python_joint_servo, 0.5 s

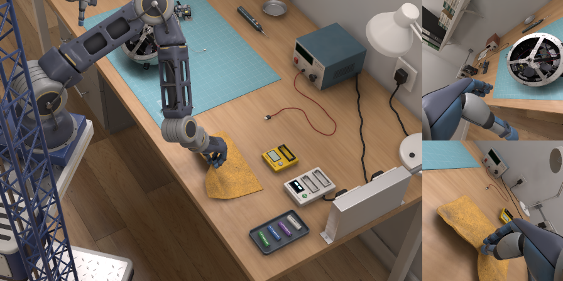R joints 42 62 -48 127 131 60 -133, 323 -567 801, 0 0 -100, 61 -79 0, 0, tips 13 31 105, 18 43 106, 4 41 106, -11 38 102. L joints -26 21 9 121 -76 23 101, 632 -94 993, 0 0 -100, -100 0 0, 81, tips 13 10 103, 18 -89 104, 3 -89 105, -11 -90 102. Torso joints 545. Camera -909 -828 2313, 65 14 -75, 24 -97 2
right.servo_j([0.733, 1.086, -0.835, 2.220, 2.286, 1.052, -2.322])
right.gripper.move(0.000)
right.move_thumb(0.013, 0.031, 0.105)
right.move_index(0.018, 0.043, 0.106)
right.move_middle(0.004, 0.041, 0.106)
right.move_ring(-0.011, 0.038, 0.102)
left.servo_j([-0.457, 0.364, 0.154, 2.109, -1.321, 0.407, 1.770])
left.gripper.move(0.081)
left.move_thumb(0.013, 0.010, 0.103)
left.move_index(0.018, -0.089, 0.104)
left.move_middle(0.003, -0.089, 0.105)
left.move_ring(-0.011, -0.090, 0.102)
torso.move(0.545)

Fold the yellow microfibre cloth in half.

right.servo_j([0.729, 1.048, -0.828, 2.148, 2.231, 0.971, -2.247])
right.move_thumb(0.018, 0.069, 0.084)
right.move_index(0.015, 0.021, 0.094)
right.move_middle(0.004, 0.029, 0.099)
left.servo_j([-0.458, 0.365, 0.153, 2.109, -1.323, 0.407, 1.773])
